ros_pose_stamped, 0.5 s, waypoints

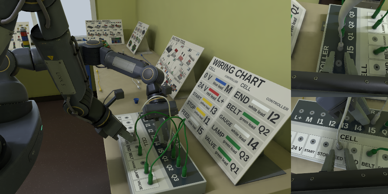R 468 -75 850, 61 19 -77, 29 -96 -1, 22. L 587 -118 845, 2 -64 -77, -100 -2 0, 22. Base. Camera 369 -657 1267, 24 87 -42, 96 -27 0
right_pose: {position: {x: 0.4676, y: -0.0748, z: 0.8497}, orientation: {x: -0.930, y: -0.137, z: -0.337, w: 0.052}}
right_gripper: {position: 0.0216}
left_pose: {position: {x: 0.5870, y: -0.1176, z: 0.8454}, orientation: {x: 0.672, y: -0.657, z: 0.245, w: 0.237}}
left_gripper: {position: 0.0216}
base: {forward: 0.0000, left: 0.0000, turn_left: 0.000}

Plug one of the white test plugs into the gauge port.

right_pose: {position: {x: 0.4101, y: -0.0898, z: 0.9240}, orientation: {x: -0.929, y: -0.137, z: -0.340, w: 0.051}}
right_gripper: {position: 0.0256}
left_pose: {position: {x: 0.5827, y: -0.0091, z: 0.9213}, orientation: {x: 0.672, y: -0.657, z: 0.244, w: 0.238}}
left_gripper: {position: 0.0256}
base: {forward: 0.0000, left: -0.0002, turn_left: 0.000}
